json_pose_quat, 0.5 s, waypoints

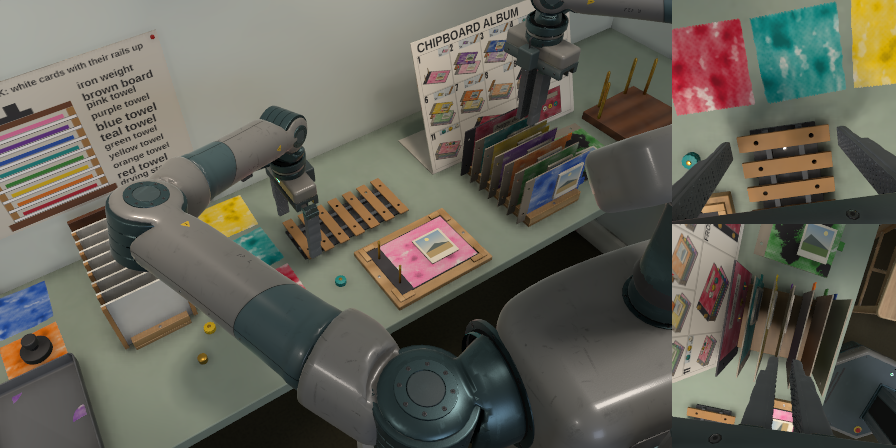R 625 -246 210, -1 1 -100, -96 -28 0, 16. L 664 231 44, 0 0 -100, 98 20 1, 128. Camera -182 380 966, 66 -18 -73, -33 -94 -7
{"right": {"position": [0.625, -0.246, 0.210], "rotation": [0.001, -0.799, 0.602, 0.004], "gripper": 0.016}, "left": {"position": [0.664, 0.231, 0.044], "rotation": [0.001, 0.634, 0.773, 0.002], "gripper": 0.128}}

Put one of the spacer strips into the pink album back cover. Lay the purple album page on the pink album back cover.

{"right": {"position": [0.633, -0.256, 0.173], "rotation": [0.000, -0.771, 0.637, 0.001]}, "left": {"rotation": [0.002, 0.634, 0.773, 0.002]}}
